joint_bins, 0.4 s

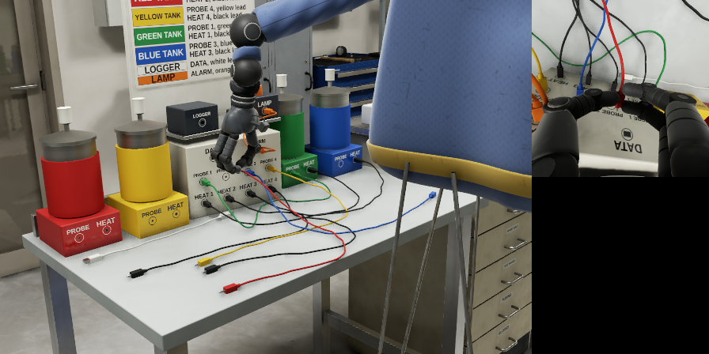R joints 88 42 -108 100 -65 -14 58, 798 -251 135, 18 1 -98, 4 100 1, 3, tips 0 -13 157, 15 12 160, -15 12 160. Torso joints 855. Base. Camera -270 896 575, 62 -73 -28, -77 -64 -3

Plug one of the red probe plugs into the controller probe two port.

123 127 129 125 128 124 144 0 128 128 128 128 128 128 128 128 128 128 128 128 128
